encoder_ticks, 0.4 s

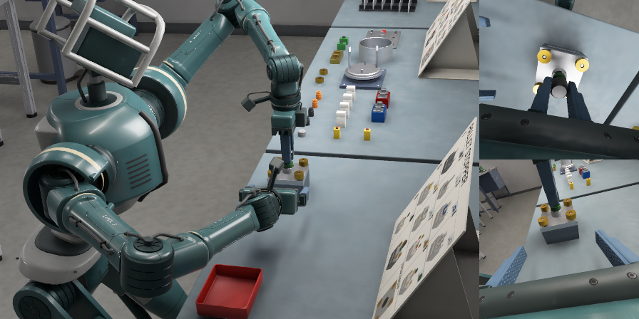R joints 88 41 -99 111 -31 24 -69, 402 51 73, -6 95 -32, 100 6 0, 110. L joints -41 141 53 113 123 -75 60, 397 173 101, 0 0 -100, -4 100 0, 25. Torso joints 279. Base. Camera 796 -1417 943, -27 84 -46, 96 27 -7
3054,2518,927,3314,1695,2326,1264,110,1577,3653,2649,3336,3446,1189,2731,25,279,0,0,2048

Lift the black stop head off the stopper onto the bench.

3030,2514,934,3319,1693,2296,1253,110,1578,3653,2649,3336,3446,1189,2731,0,279,0,0,2048
